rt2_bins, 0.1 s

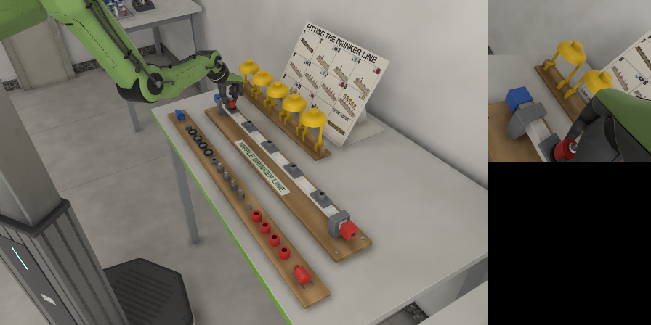R 566 -239 100, 0 -2 -100, 98 -18 0, 12, tips 15 28 124, 16 65 125, 7 45 63, -10 43 56. Base. Camera -457 -821 786, 68 37 -63, 43 -90 -7

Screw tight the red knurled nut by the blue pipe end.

0 127 128 129 135 128 118 255 128 128 128 128 128 128 128 128 128 128 128 128 128 128 128
